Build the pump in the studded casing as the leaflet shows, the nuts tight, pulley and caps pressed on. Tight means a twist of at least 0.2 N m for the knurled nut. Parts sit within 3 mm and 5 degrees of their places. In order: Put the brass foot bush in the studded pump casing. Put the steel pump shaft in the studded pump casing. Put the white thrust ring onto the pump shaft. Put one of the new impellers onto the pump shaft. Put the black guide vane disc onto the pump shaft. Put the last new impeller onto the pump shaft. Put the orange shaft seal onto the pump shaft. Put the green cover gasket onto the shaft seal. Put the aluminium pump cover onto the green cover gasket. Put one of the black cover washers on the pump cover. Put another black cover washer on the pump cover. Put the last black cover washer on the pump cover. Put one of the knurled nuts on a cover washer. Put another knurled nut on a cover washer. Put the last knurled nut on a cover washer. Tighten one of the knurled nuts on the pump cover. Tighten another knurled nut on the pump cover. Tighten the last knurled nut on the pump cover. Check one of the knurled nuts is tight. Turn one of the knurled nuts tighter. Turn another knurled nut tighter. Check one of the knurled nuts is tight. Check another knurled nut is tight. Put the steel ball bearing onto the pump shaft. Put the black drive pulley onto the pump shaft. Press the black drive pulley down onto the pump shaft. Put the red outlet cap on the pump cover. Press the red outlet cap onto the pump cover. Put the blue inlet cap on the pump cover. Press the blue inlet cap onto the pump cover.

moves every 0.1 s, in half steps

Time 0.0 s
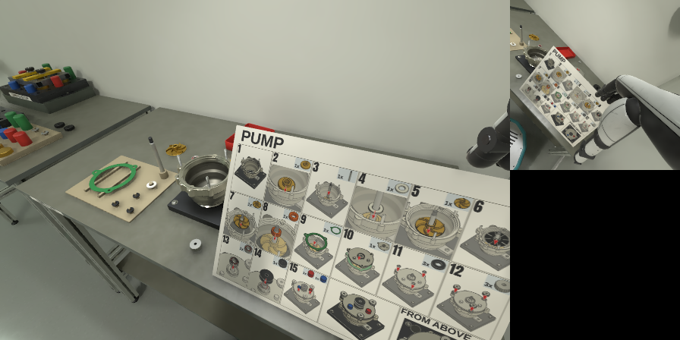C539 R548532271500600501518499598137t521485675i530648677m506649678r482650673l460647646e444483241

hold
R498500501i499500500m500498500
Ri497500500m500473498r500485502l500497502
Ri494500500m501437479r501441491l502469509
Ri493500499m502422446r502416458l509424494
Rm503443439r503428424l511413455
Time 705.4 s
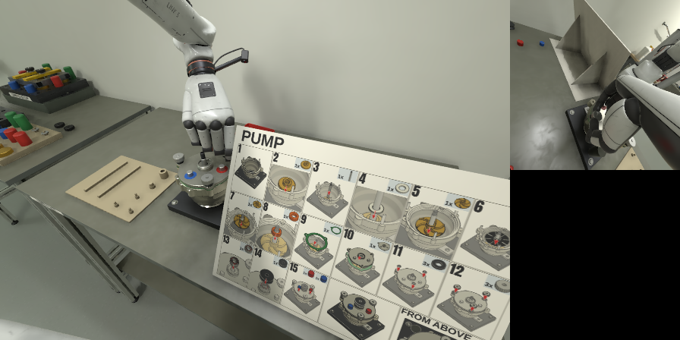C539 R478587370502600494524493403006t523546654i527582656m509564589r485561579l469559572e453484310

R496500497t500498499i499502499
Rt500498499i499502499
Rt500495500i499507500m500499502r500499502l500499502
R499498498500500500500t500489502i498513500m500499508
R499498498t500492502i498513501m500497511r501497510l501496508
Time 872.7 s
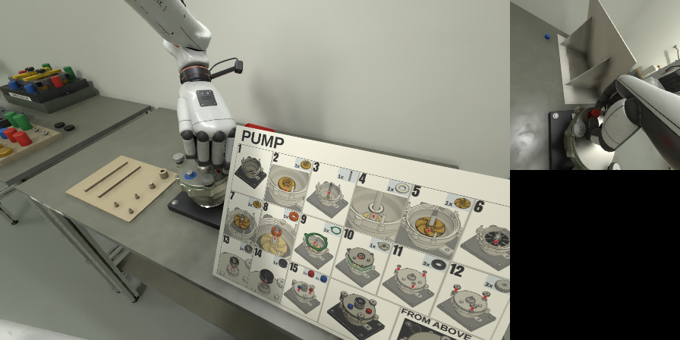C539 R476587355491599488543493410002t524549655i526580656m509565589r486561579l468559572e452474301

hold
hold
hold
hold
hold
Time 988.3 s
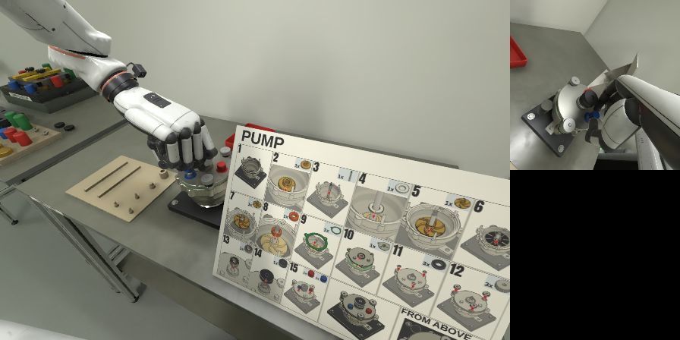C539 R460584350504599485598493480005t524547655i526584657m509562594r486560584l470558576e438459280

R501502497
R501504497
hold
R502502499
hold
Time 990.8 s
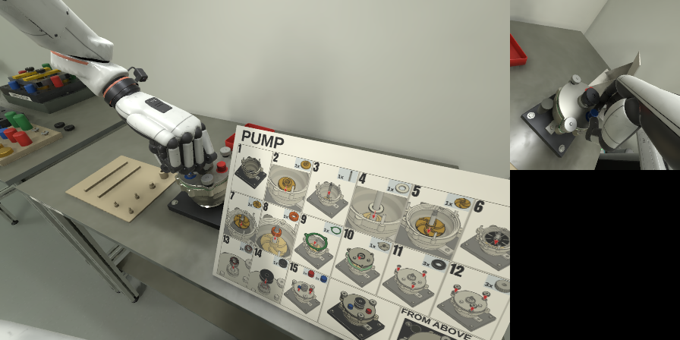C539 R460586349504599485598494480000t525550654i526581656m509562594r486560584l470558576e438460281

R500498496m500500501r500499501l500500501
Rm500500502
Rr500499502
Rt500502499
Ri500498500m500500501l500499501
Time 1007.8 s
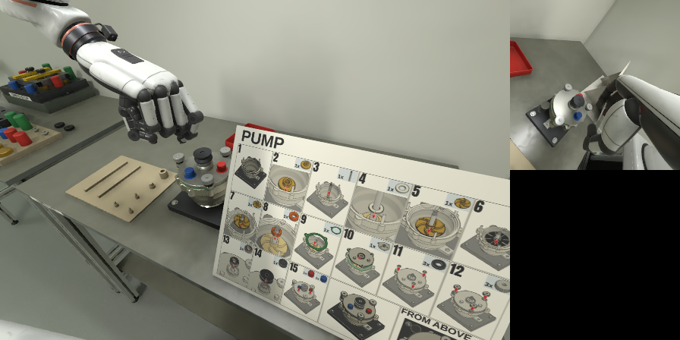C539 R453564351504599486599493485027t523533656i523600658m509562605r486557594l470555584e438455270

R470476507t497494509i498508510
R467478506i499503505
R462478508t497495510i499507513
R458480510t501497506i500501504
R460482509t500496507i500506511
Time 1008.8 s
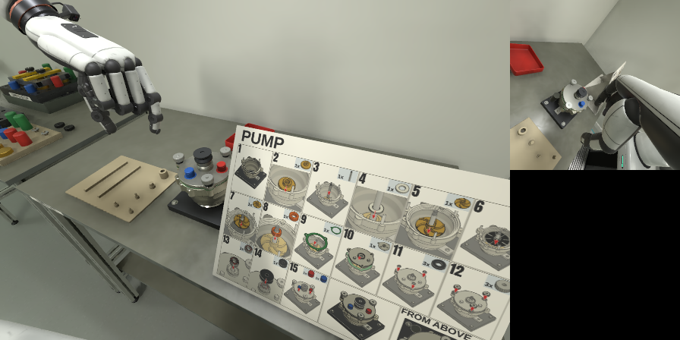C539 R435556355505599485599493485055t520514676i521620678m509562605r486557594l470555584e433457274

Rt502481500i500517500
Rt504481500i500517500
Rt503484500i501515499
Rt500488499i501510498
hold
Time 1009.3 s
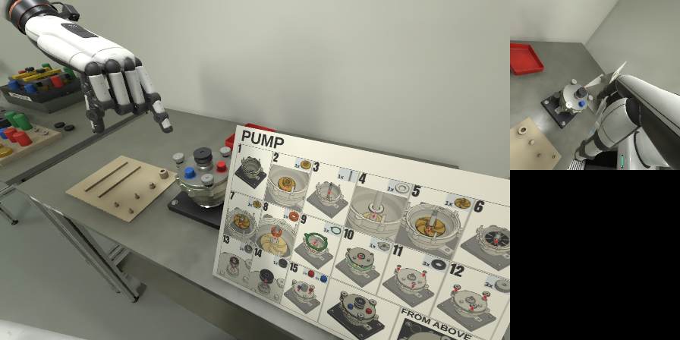C539 R435556355504599486599494485096t522487676i522646677m509562605r486557594l470555584e433457274

Ri500503499
hold
hold
hold
hold
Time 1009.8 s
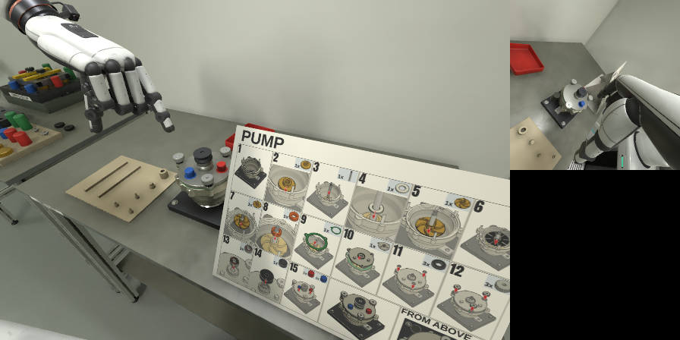C539 R435556355504599486599494485100t521484675i522649676m509562605r486557594l470555584e433457274

hold
hold
hold
hold
hold
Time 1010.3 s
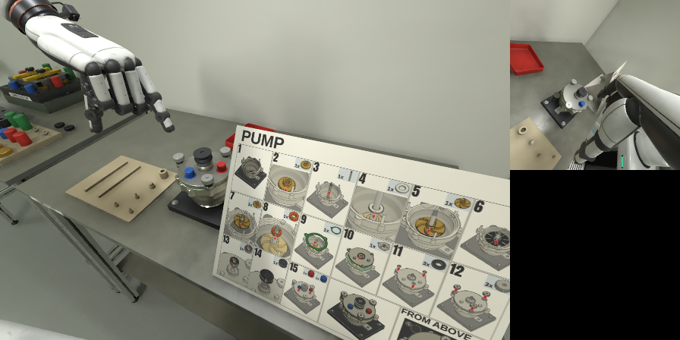C539 R435556355504599486599494485100t521484675i522649676m509562605r486557594l470555584e433457274

done
